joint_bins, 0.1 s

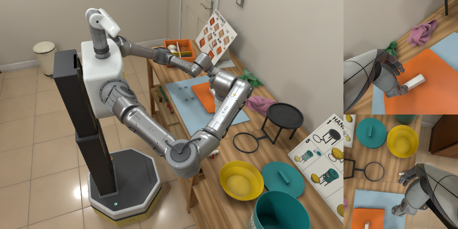R joints 54 83 -33 107 -82 95 -27, 540 -316 1133, 36 64 -68, -24 -64 -73, 68, tips 12 8 134, 26 93 136, 7 93 135, -11 43 71. L joints 53 26 -52 103 25 -97 71, 683 54 947, -1 1 -100, -100 -9 1, 37, tips 14 -24 134, 26 -78 135, 7 -78 135, -11 -43 71. Torso joints 736. Base. Camera 83 -1002 1919, 20 66 -72, 96 -28 0

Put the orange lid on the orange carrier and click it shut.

128 128 128 128 128 128 128 167 128 128 128 128 128 128 128 128 128 128 128 128 128 128 128 127 128 128 128 93 128 128 128 128 128 128 128 128 128 128 128 128 128 128 128 128
